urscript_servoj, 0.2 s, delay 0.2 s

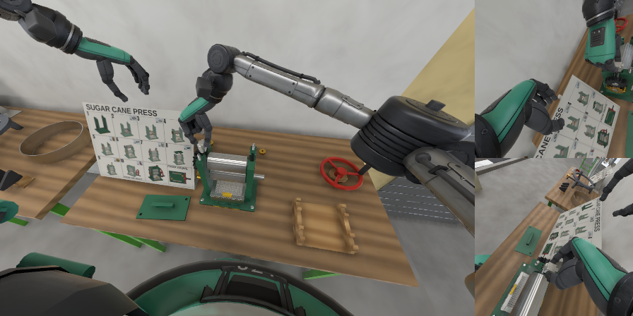R joints 84 1 -78 73 97 -75 -17, 396 177 250, -19 -14 -97, -1 99 -14, 7, tips 15 30 124, 16 59 126, 7 45 63, -10 42 56, -22 41 51. L joints 78 84 -58 101 105 -72 -19, 462 375 350, 0 -1 -100, -81 59 0, 42, tips 15 -19 125, 21 -76 125, 4 -75 125, -12 -76 122, -27 -78 109. Torso joints 341. Base. Head 10 48. Camera 95 14 574, 63 12 -77, 17 -98 -1
servoj([1.4680, 0.0114, -1.3643, 1.2671, 1.7008, -1.3020, -0.2968]) # right
rq_move(236) # right
set_thumb([0.015, 0.030, 0.124]) # right
set_index([0.016, 0.059, 0.126]) # right
set_middle([0.007, 0.045, 0.063]) # right
set_ring([-0.010, 0.042, 0.056]) # right
set_little([-0.022, 0.041, 0.051]) # right
servoj([1.3614, 1.4706, -1.0180, 1.7571, 1.8257, -1.2632, -0.3398]) # left
rq_move(144) # left
set_thumb([0.015, -0.019, 0.125]) # left
set_index([0.021, -0.076, 0.125]) # left
set_middle([0.004, -0.075, 0.125]) # left
set_ring([-0.012, -0.076, 0.122]) # left
set_little([-0.027, -0.078, 0.109]) # left
set_torso([0.341])
set_base([0.000, 0.000, 0.0000])
set_head([0.1743, 0.8392])

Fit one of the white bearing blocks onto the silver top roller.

servoj([1.4468, 0.0591, -1.3734, 1.3251, 1.7090, -1.2262, -0.3140]) # right
rq_move(255) # right
set_thumb([0.017, 0.043, 0.120]) # right
set_index([0.018, 0.046, 0.121]) # right
set_ring([-0.010, 0.042, 0.057]) # right
set_little([-0.021, 0.040, 0.052]) # right
servoj([1.3627, 1.4704, -1.0169, 1.7557, 1.8265, -1.2653, -0.3405]) # left
rq_move(143) # left
set_thumb([0.016, -0.018, 0.125]) # left
set_base([0.000, 0.000, -0.0001])
